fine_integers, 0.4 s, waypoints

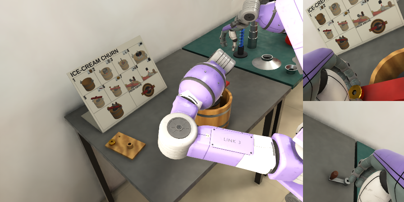R 661 -269 961, 0 0 -100, 97 -26 0, 47, tips 15 16 124, 24 77 125, 7 78 125, -10 40 66. L 516 141 943, 0 0 -100, -93 -38 0, 19, tips 15 -30 124, 24 -65 125, 6 -64 125, -10 -43 56. Base. Camera -19 678 1557, 66 -44 -61, -64 -76 -14
66077,-26946,96083,-24921,-19102,21,4673,1511,1571,12406,2408,7710,12501,655,7778,12519,-1020,4012,6598,51644,14142,94286,-26064,17484,-25,1939,1514,-2987,12370,2392,-6464,12482,582,-6390,12451,-999,-4282,5572,0,0,0

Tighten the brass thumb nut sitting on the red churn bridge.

66092,-26942,96075,-24921,-19101,24,4684,1519,1579,12408,2407,7671,12493,659,7792,12523,-1019,4012,6608,51734,14188,94278,-23983,20235,-27,436,1714,-4987,11670,2260,-5555,12188,579,-5577,12138,-997,-4292,5557,21,1,0
